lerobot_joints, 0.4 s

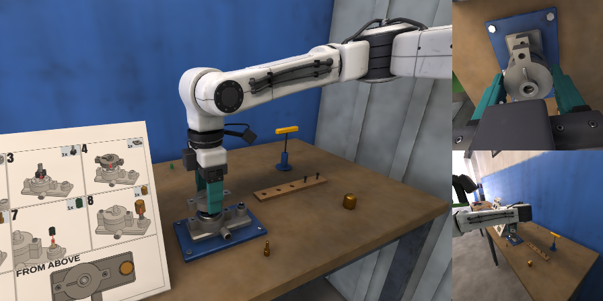R joints 15 91 -100 113 88 -80 3, 751 277 96, 0 1 -100, 100 10 0, 64. Torso joints 412. Base. Camera 356 364 364, 88 -29 -37, -31 -95 -2
{"j1.pos": 15.0, "j2.pos": 91.4, "j3.pos": -99.6, "j4.pos": 113.4, "j5.pos": 87.6, "j6.pos": -80.2, "j7.pos": 2.8, "grip.pos": 68, "t1.pos": 411.6, "forward.pos": 0.0, "left.pos": 0.0, "turn_left.pos": 0.0}

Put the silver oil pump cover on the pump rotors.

{"j1.pos": 14.9, "j2.pos": 91.2, "j3.pos": -100.8, "j4.pos": 113.2, "j5.pos": 86.9, "j6.pos": -79.2, "j7.pos": 2.9, "grip.pos": 57, "t1.pos": 412.8, "forward.pos": 0.0, "left.pos": 0.0, "turn_left.pos": 0.0}
